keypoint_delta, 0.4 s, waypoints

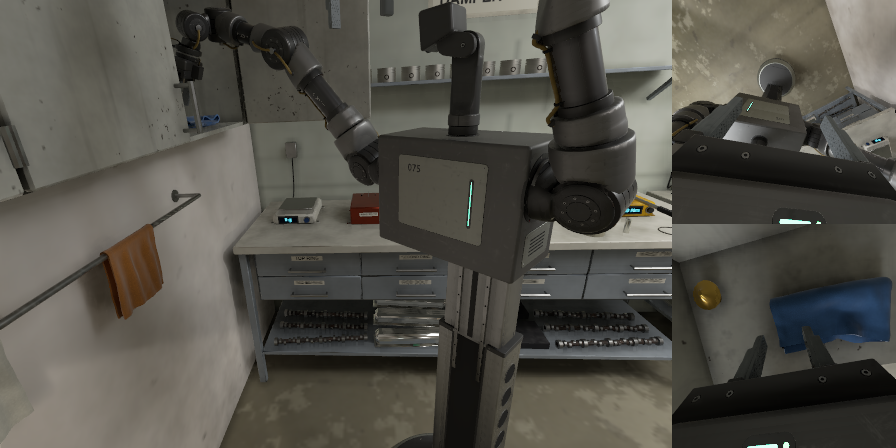R -463 14 1111, -37 93 3, 7 0 100, 50. L 42 -107 649, 0 100 0, -65 0 76, 110. Camera 1611, -2 36 93, 100 6 0

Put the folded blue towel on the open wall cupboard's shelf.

R501499497501501501501500501 L502500495499500501499501502
